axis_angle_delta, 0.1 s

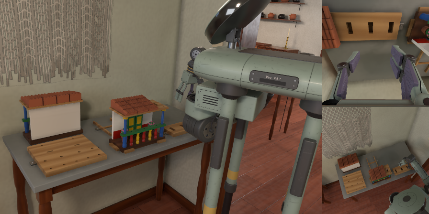R 471 -358 164, 22 1 -97, 34 94 8, 65. Base. Camera -108 941 590, 45 -83 -33, -86 -50 7

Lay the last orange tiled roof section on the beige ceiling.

position: -1.9 -4.8 -2.5; rotation: -0.95 0.31 -0.05 1.7
